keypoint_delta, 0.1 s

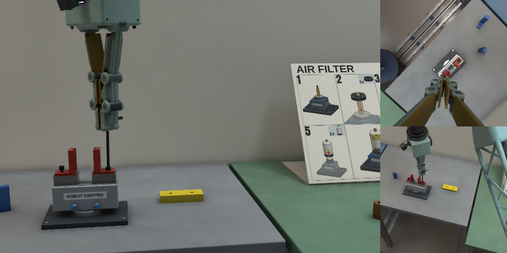R -151 148 820, 1 100 0, -70 0 72, 4. Camera 336, 0 20 98, 100 0 0

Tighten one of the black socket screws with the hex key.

R501501500491500500506500500
